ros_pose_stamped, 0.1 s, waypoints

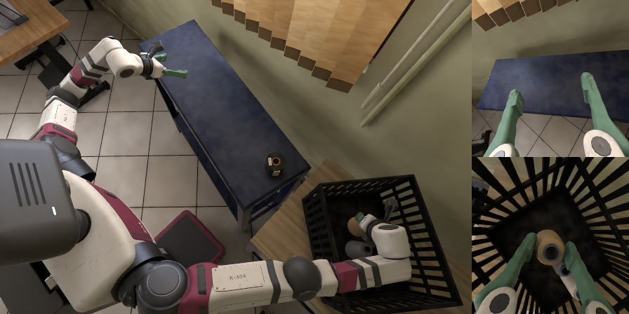R 598 -494 1097, 38 3 -92, 6 -100 0, 47. L 536 355 1189, 76 1 -64, 1 -100 0, 100. Camera 240 -269 1915, 26 27 -93, 70 -71 -1
right_pose: {position: {x: 0.5980, y: -0.4936, z: 1.0968}, orientation: {x: -0.980, y: -0.030, z: -0.194, w: 0.008}}
right_gripper: {position: 0.0471}
left_pose: {position: {x: 0.5358, y: 0.3550, z: 1.1888}, orientation: {x: -0.907, y: -0.007, z: -0.421, w: 0.003}}
left_gripper: {position: 0.1000}

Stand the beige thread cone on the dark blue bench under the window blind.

right_pose: {position: {x: 0.5903, y: -0.4841, z: 1.1598}, orientation: {x: -0.980, y: -0.030, z: -0.195, w: 0.007}}
right_gripper: {position: 0.0297}
left_pose: {position: {x: 0.5350, y: 0.3552, z: 1.1887}, orientation: {x: -0.907, y: -0.007, z: -0.422, w: 0.002}}
